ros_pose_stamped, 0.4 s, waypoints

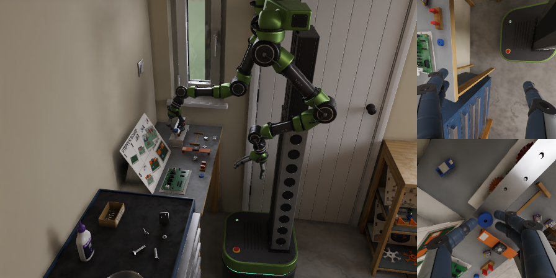R 565 -215 927, -4 -4 -100, -74 -67 6, 30, tips 0 -25 145, 12 21 146, -12 22 147. L 114 201 927, 38 -11 -92, -92 8 -39, 126, tips 0 75 145, 12 -74 147, -12 -74 147. Base. Camera 201 1791 2083, 7 -85 -52, -100 -8 0
right_pose: {position: {x: 0.5649, y: -0.2154, z: 0.9271}, orientation: {x: 0.915, y: -0.402, z: -0.009, w: 0.028}}
right_gripper: {position: 0.0297}
right_thumb: {thumb_x: 0.0000, thumb_y: -0.0250, thumb_z: 0.1453}
right_index: {index_x: 0.0115, index_y: 0.0212, index_z: 0.1464}
right_middle: {middle_x: -0.0115, middle_y: 0.0223, middle_z: 0.1467}
left_pose: {position: {x: 0.1137, y: 0.2013, z: 0.9265}, orientation: {x: -0.655, y: 0.729, z: -0.170, w: 0.108}}
left_gripper: {position: 0.1261}
left_thumb: {thumb_x: 0.0000, thumb_y: 0.0752, thumb_z: 0.1454}
left_index: {index_x: 0.0115, index_y: -0.0741, index_z: 0.1465}
left_middle: {middle_x: -0.0115, middle_y: -0.0741, middle_z: 0.1465}
base: {forward: 0.0000, left: 0.0000, turn_left: 0.000}

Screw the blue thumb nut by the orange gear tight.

right_pose: {position: {x: 0.5660, y: -0.2145, z: 0.9271}, orientation: {x: 0.990, y: 0.140, z: 0.000, w: 0.023}}
right_gripper: {position: 0.0367}
right_thumb: {thumb_x: 0.0000, thumb_y: -0.0280, thumb_z: 0.1452}
right_index: {index_x: 0.0115, index_y: 0.0255, index_z: 0.1463}
right_middle: {middle_x: -0.0115, middle_y: 0.0271, middle_z: 0.1469}
left_pose: {position: {x: 0.1140, y: 0.2012, z: 0.9265}, orientation: {x: -0.655, y: 0.729, z: -0.170, w: 0.108}}
base: {forward: 0.0001, left: -0.0001, turn_left: 0.000}
